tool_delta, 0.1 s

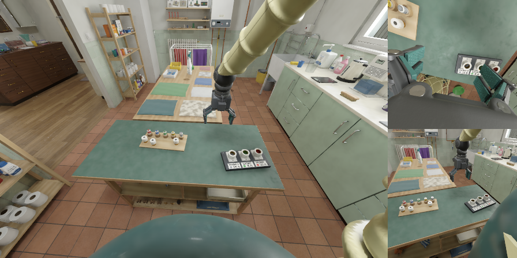R 121 415 509, 1 100 0, 100 -1 -6, 112. Camera 645, 0 68 73, 100 0 0

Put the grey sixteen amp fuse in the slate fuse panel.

R502493503501500500500
